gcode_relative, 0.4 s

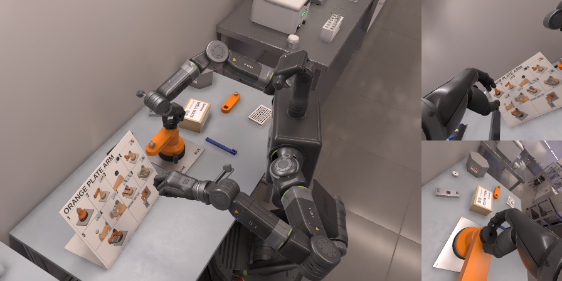R 482 -106 186, 0 0 -100, -49 -87 0, 40, tips 15 18 124, 24 74 125, 6 73 125, -10 43 56, -22 41 51. L 400 370 372, 51 -14 -85, -82 22 -53, 30, tips 15 -24 124, 24 -69 126, 6 -69 125, -10 -40 66, -22 -40 59. Base. Camera 222 1128 1423, 5 -69 -73, -99 -14 7

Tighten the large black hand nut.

T1 G91 G1 X-0.3 Y0.3 Z0.1 A-0.1 B0.0 C3.3 S41.5
T1 M100 (thumb) -2.6 -23.8 5.1
T1 M100 (index) 2.0 14.9 2.9
T1 M100 (middle) 0.2 12.6 3.3
